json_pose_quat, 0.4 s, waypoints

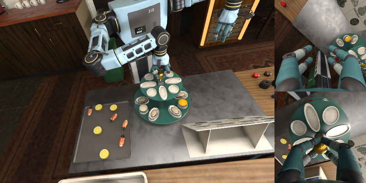R 374 -46 290, 0 0 -100, 62 79 0, 0, tips 20 -6 127, 19 9 128, -19 16 130, -19 -17 131. L 402 294 402, 0 0 -100, 44 -90 0, 41, tips 18 29 131, 19 -28 132, -19 -28 131, -19 29 131. Base. Camera 864 -310 824, -63 14 -77, 39 91 -15
{"right": {"position": [0.374, -0.046, 0.290], "rotation": [0.001, -0.327, -0.945, 0.000], "gripper": 0.000, "thumb": [0.020, -0.006, 0.127], "index": [0.019, 0.009, 0.128], "middle": [-0.019, 0.016, 0.130], "ring": [-0.019, -0.017, 0.131]}, "left": {"position": [0.402, 0.294, 0.402], "rotation": [0.002, 0.974, 0.226, -0.002], "gripper": 0.041, "thumb": [0.018, 0.029, 0.131], "index": [0.019, -0.028, 0.132], "middle": [-0.019, -0.028, 0.131], "ring": [-0.019, 0.029, 0.131]}, "base": [0.000, 0.000, 0.000]}

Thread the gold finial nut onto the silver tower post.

{"right": {"position": [0.373, -0.048, 0.285], "rotation": [0.001, -0.327, -0.945, -0.001], "thumb": [0.018, 0.009, 0.118], "index": [0.019, -0.019, 0.110], "middle": [-0.019, -0.018, 0.109], "ring": [-0.019, 0.019, 0.109]}, "left": {"position": [0.403, 0.295, 0.402], "ring": [-0.019, 0.028, 0.131]}}
